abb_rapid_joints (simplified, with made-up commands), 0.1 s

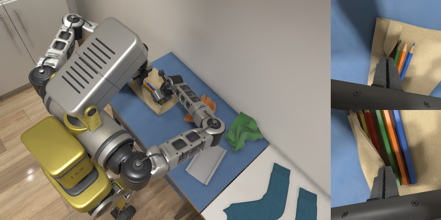R joints 83 19 -100 88 -83 60 -14, 432 32 831, -8 35 -93, 98 -14 -14, 2. L joints 89 41 -99 105 -91 79 146, 428 144 865, -1 -5 -100, 99 -14 0, 2. Torso joints 372. Base. Camera -84 -361 1789, 45 28 -85, 67 -73 11
T_ROB_R: MoveAbsJ [83.5,18.7,-100.1,88.1,-83.3,60.1,-14.3], v10, fine, tool0;
T_ROB_R: g_MoveTo 1.7;
T_ROB_L: MoveAbsJ [89.3,40.9,-99.0,104.8,-91.3,78.6,145.9], v10, fine, tool0;
T_ROB_L: g_MoveTo 2.3;
Set_torso [371.6];
Set_base [0.0,0.0,0.0];

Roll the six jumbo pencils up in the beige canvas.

T_ROB_R: MoveAbsJ [85.1,18.2,-100.7,89.3,-84.2,61.5,-12.5], v80, fine, tool0;
T_ROB_R: g_MoveTo 0.0;
T_ROB_L: g_MoveTo 0.3;
Set_base [0.1,0.0,0.0];
